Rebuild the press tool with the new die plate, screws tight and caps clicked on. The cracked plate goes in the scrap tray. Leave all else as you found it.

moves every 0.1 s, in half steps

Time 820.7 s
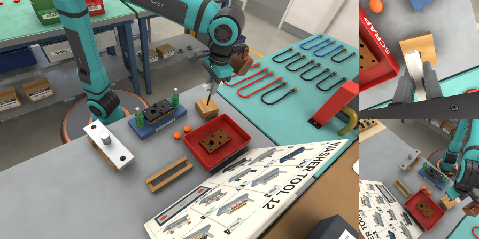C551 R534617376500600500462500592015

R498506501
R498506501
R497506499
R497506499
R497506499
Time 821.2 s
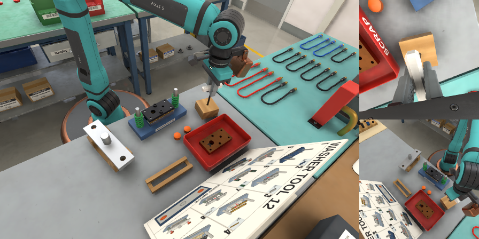C551 R535619376500600500462500592015

R497506502
R497506502
R497506502
R498506501
R498506501
R498498501
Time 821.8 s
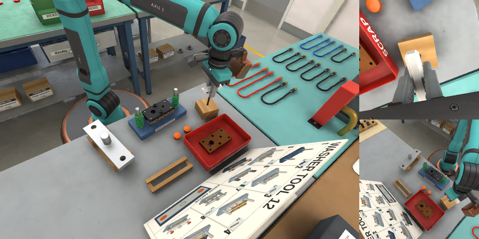C551 R534621376500600500462500592015

hold
hold
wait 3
R497498499500500500519
hold
hold
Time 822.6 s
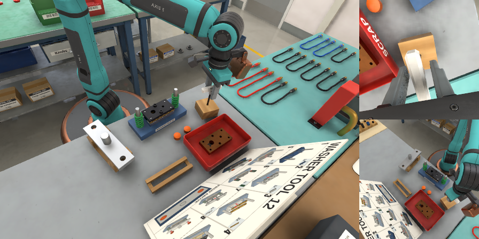C551 R534621376500600500462500592034

hold
hold
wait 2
R498490501
R498480501
R498464501
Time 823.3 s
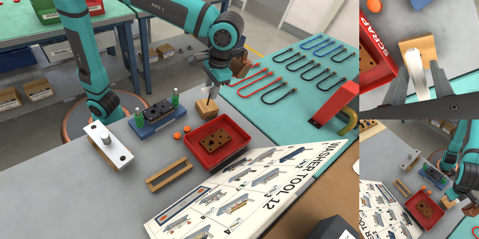C551 R535620376500600500462500592034

R497452502
R497438502
R493432499500502500504
R482442492500512500500
R468460484500524500500
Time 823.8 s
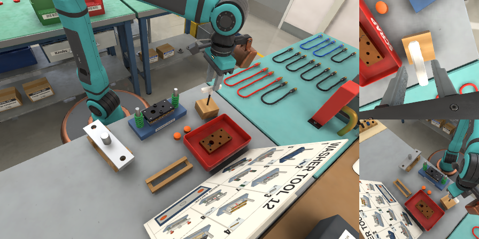C551 R534609376500600500463500593038

R453476474499538498500
R443484468499546498500
R435486466499550498500
R432488465500550500506
R435490466500550500500
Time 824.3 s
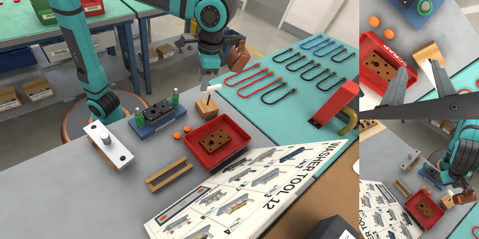C551 R524605370501600500490500599038

R435492466500550500500
R440494467500550500500
R443496468500550500500
R444498470500550500500
R445500469498550501500
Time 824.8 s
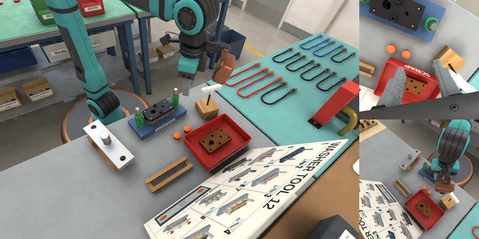C551 R511604362501600500530499595044

R445500469498552501500
R445500469498552501500
R446500471500552500500
R446500471500550500500
R446500471500550500500
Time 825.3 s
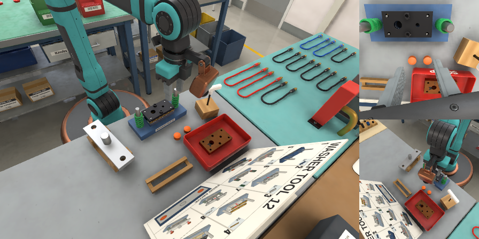C551 R500605356501600500563499578044

R446498471498550501500
R446498471498550501500
R447498472498550501500
R446500471500550500500
R446502471500550500500
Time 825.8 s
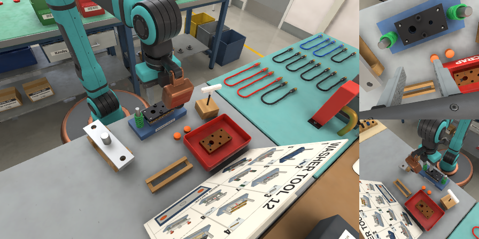C551 R490605350501600500585500553044

R446502471500550500500
R446500471498550501500
R446500471498550501500
R446500471498550501500
R446500471500550500500
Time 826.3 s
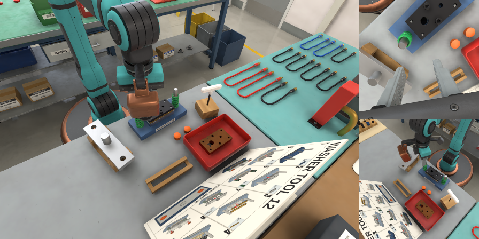C551 R478606343501600499599499516044

R446500471500552500500
R446500471501552502500
R446500471501552502500
R446500471499550503500
R446500471498550501500
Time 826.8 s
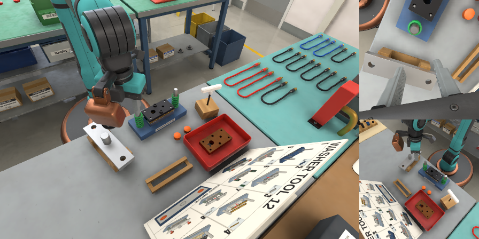C551 R467606336500600500598500478044

R446500471498548501500
R449500471500548500500
R453500474500544500500
R457504476500540500500
R461516481498534501500
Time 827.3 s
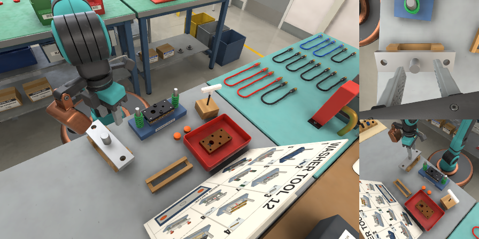C551 R457607330501600500585500447044

R467530482498530501500
R470542485498524501500
R474544487500520500500
R480538489500514500500
R486526492500510500500
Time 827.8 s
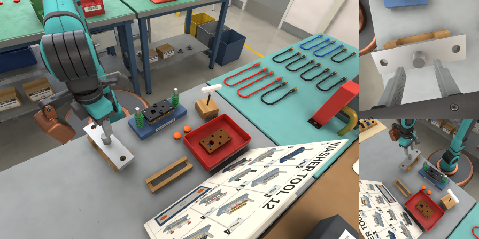C551 R451614327500600500574499433044

R491514496
R496506500
hold
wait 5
R501498502
hold
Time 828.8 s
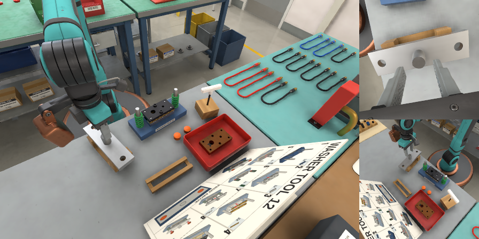C551 R450617326500600500573500431044

hold
R499504503
R500514504
R500530504
R500542504500500500494
R499550503
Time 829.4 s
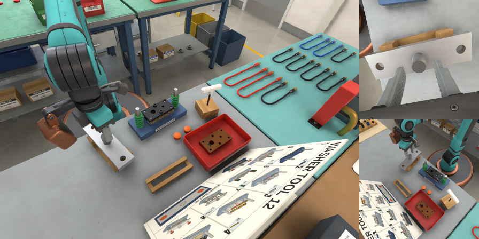C551 R451621326500600500573500431044

R499548503
R499540503
R499530503
R498516501
hold
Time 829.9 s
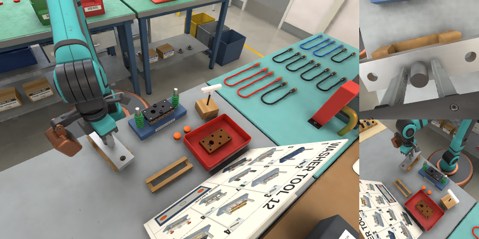C551 R451629326500600500573500431038

R498500501
hold
hold
R499498503500500500462
hold
hold
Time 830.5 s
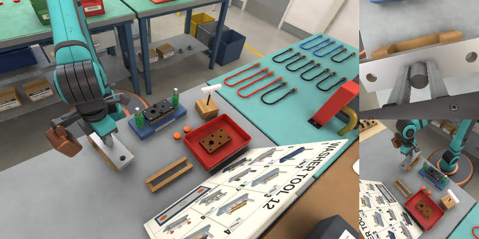C551 R450630326500600500573500431025

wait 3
R501494502
R501492502
R501486502
R499482503
R498476501
R499476503
R498470501
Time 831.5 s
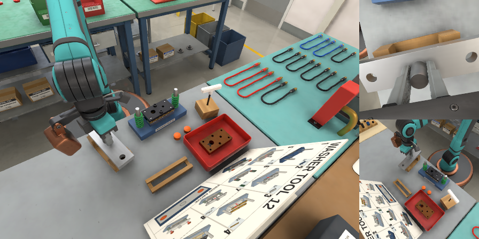C551 R451628326500600500573500431025

R499472503
R500470500
R501474502
R501474502
R499476503
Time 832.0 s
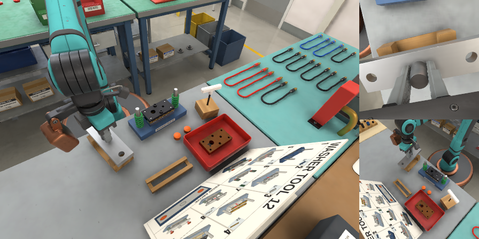C551 R451623326500600500573500431025

R498476501
R498476501
R498476501
R499476503
R499480503
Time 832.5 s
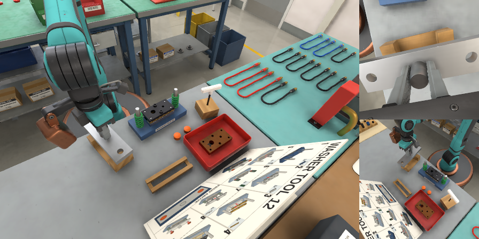C551 R451619326500600500573500431025

R499482503
hold
hold
hold
hold
R501490502
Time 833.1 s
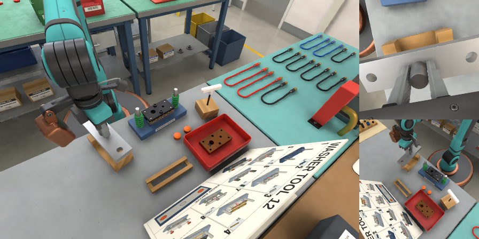C551 R451617327500600500573500431025

R501484502
R502474503498498501500
R502464503
R503452505500496500500
R503444505500496500500
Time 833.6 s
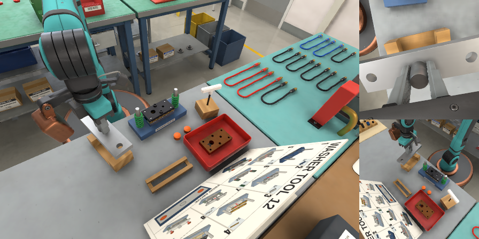C551 R451612327500600500574500432025

R503436505500496500500
R503430505500494500500
R507430508500494500500
R508438509500492500500
R512454514500488500500
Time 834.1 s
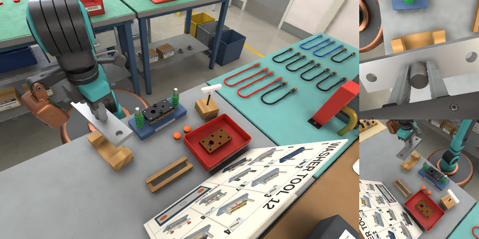C551 R452599328499600500577500436025

R514472517500482500500
R519486521500476500500
R520492523500474500500
R521494525500474500500
R520494523500476500500
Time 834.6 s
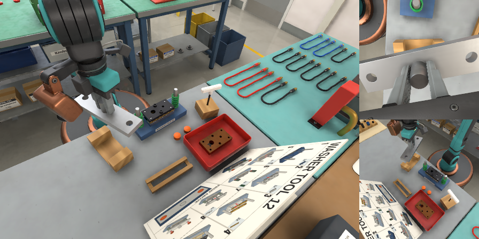C551 R456598332499600500586500450025

R520494523500476500500
R522494522500476500500
R520492523500476500500
R521494525500476500500
R521494525500474500500
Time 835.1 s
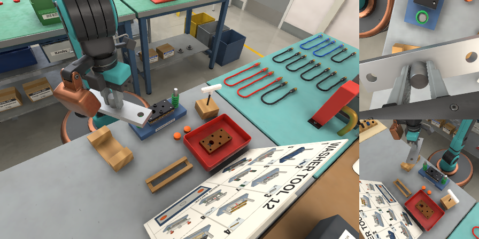C551 R461597337499600499594501466025

R520494523499474498500
R520494523499474498500
R520494523500476500500
R520494523500476500500
R522494522500476500500
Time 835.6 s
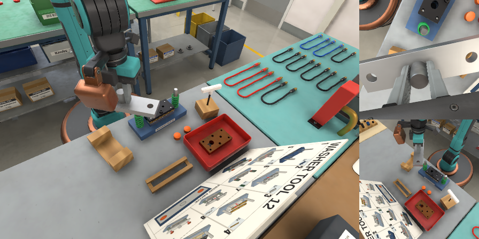C551 R466597341499600499599501484025

R522494522502476499500
R522494522502476499500
R522494522500474500500
R520494523500474500500
R520494523500474500500
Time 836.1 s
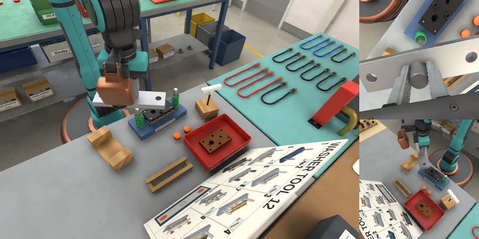C551 R470597346499600499600501502025

R520494523500476500500
R520494523500476500500
R520494523500476500500
R520494523500476500500
R522494522502476499500
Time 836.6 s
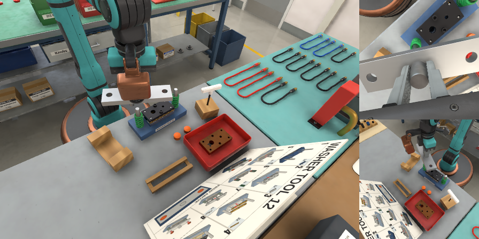C551 R474597350499600499598501518025

R523494524501474497500
R520494523499474498500
R520494523499474498500
R520494523500476500500
R520494523500476500500
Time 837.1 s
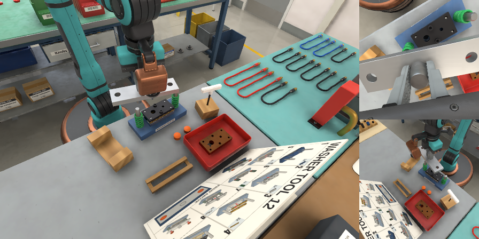C551 R479598355500600499593500538025

R520494523500476500500
R520494523500476500500
R519494521500476500500
R519494521500476500500
R519496521500476500500
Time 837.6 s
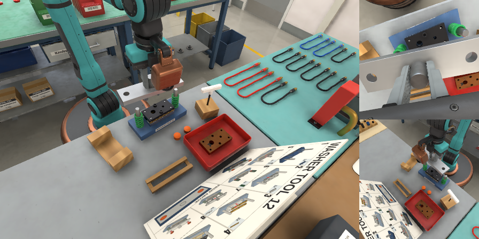C551 R484598359500600499584501553025

R519502521502478499500
R518510520502482499500
R513518515500486500500
R511524515500488500500
R506528510
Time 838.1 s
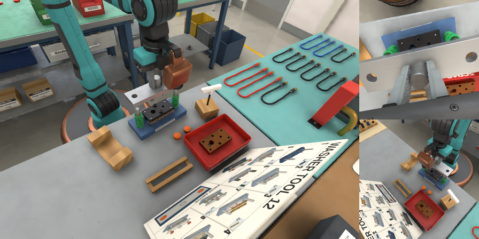C551 R487602362500600500577501563025

R502530508
R499528503
R499526503
R498522501
R498514501
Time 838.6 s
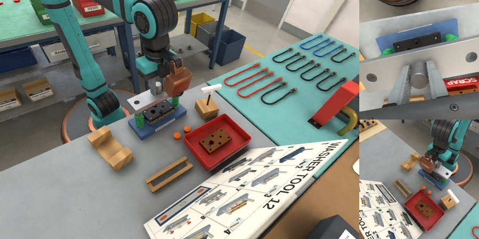C551 R488608363500600500577500564025

R498506501
hold
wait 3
R497496502
R495496503
R495498503
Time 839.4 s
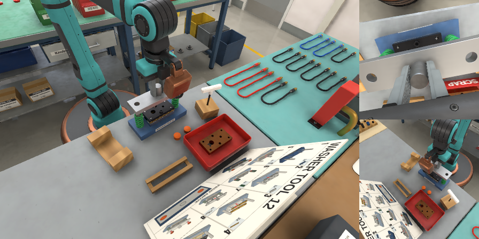C551 R488610363500600500577500564025

R495500503
R497502502
R498502501
R498500501
R498500501
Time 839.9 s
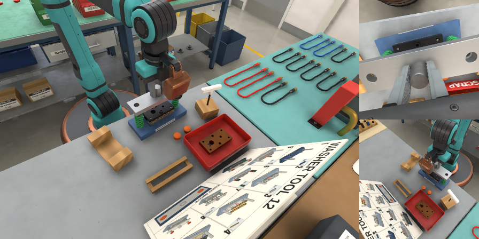C551 R487611363500600500577500564025

R498500501
R498500501
R498500501
hold
R499500503
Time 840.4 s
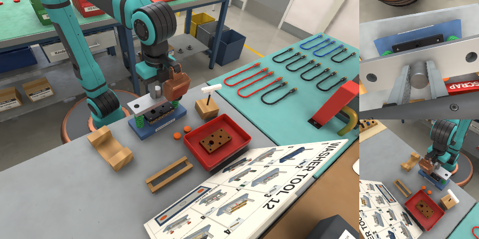C551 R487613363500600500577500564025

R499500503
R499502503
R498502501
R498504501
R498504501
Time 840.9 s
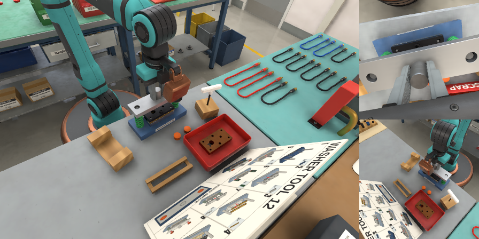C551 R487614363500600500577500564025

R498504501
R498502501
R498502501
R498502501
R497502502
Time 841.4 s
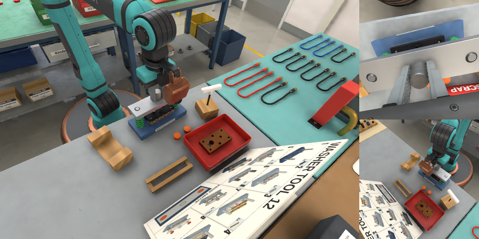C551 R487616363500600500577500564025

R497502502
R497502502
R498502501
R498502501
R498502501
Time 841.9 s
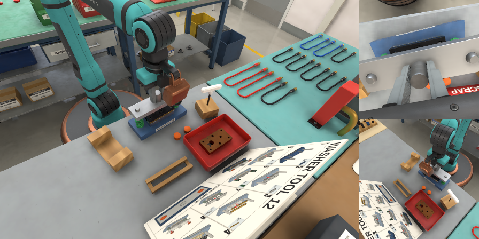C551 R487617363500600500577500564025

R498502501
R498502501
R498500501
R498500501
R498502501
R498494501
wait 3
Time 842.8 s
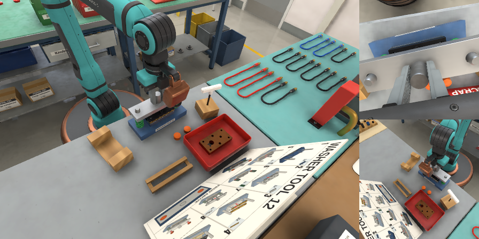C551 R487619363500600500577500564025

hold
hold
R498496501
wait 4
R498500501498500501515
R498500501498500501513
hold
R498500501
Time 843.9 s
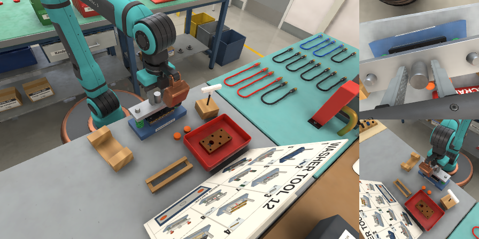C551 R487619363500600499577501564038

hold
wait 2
R498492501
R500484500
R501472497502498499500
R505468493
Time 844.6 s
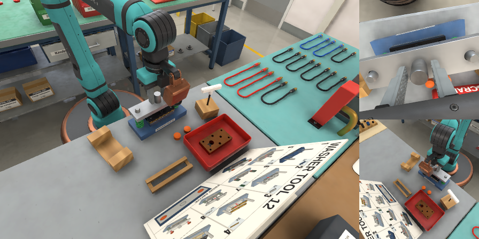C551 R487617363500600500577500564038

R517472481
R530482467
R544492452
R553496440
R559498434
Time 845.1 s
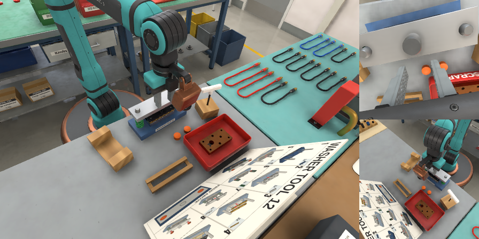C551 R495614354500600500576500565038

R561502433499500498503
R552520442
R541542456499500498495
R529558470
R520564482
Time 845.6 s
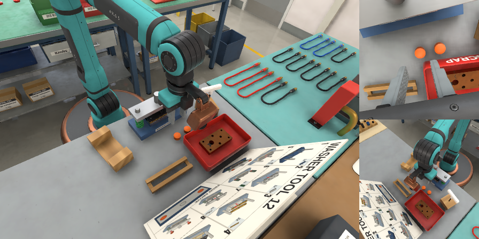C551 R505621343500600500576500565036

R508564491
R502560496
R497556499
R498550501
R498540501
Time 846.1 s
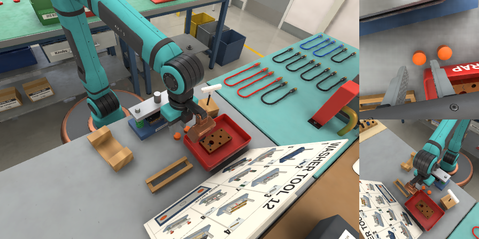C551 R506633343500600500576500565036

R498528501
R498516501
hold
R498500501
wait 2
R498500501
R498504501
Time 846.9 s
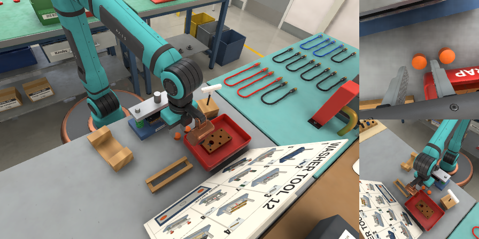C551 R506636343501600500576500565036

R498508501
R498512501
R498512501
R498514501
R498512501
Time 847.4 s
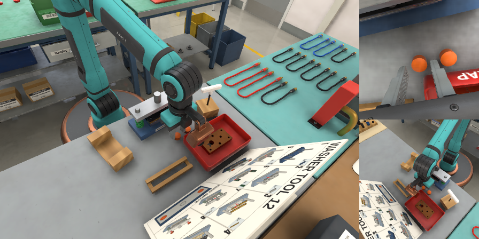C551 R506639342501600500576500565036

R498512504
R499512503
R499512503
R498512501
R498512501
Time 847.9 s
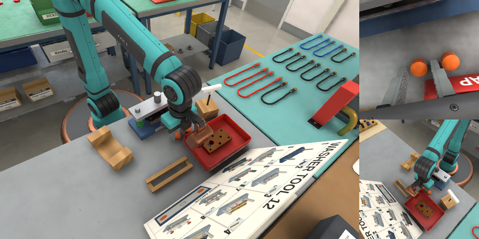C551 R506642343501600500576500565036

R498508501
R498504501
hold
hold
hold
R498498501498500501464
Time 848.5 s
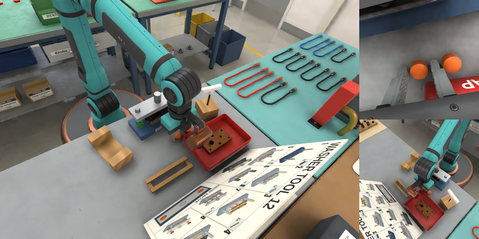C551 R506643343501600500576500565036

hold
hold
hold
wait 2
R498494501
R498488501
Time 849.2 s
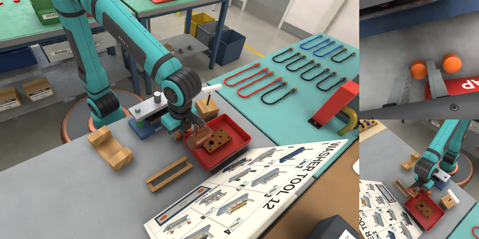C551 R506643343500600499576500565025

R498480501
R498476501
R498472501
R500472500
R500472500
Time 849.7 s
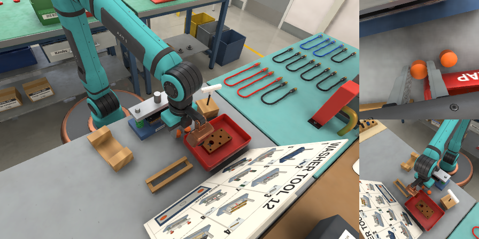C551 R506639343500600499576500565025

R498472501
R498472501
R498472501
R498470501
R496468500
